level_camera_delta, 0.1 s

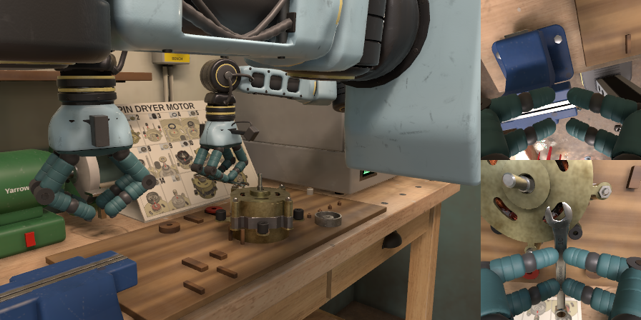R -41 208 862, 0 100 1, -62 0 -78, 3, tips 19 -9 109, 19 10 109, -19 9 109, -19 -9 109. L -165 155 469, 0 100 0, 84 0 54, 10, tips 19 13 109, 19 -13 109, -19 -13 109, -19 13 109. Base. Camera 318, 0 18 98, 100 0 0

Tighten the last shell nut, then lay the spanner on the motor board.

R499501444500459500497t500506495i500491494m500490491r500508494 L500500500500500500499t500500500i500500500m500501499r500499500 B500500500
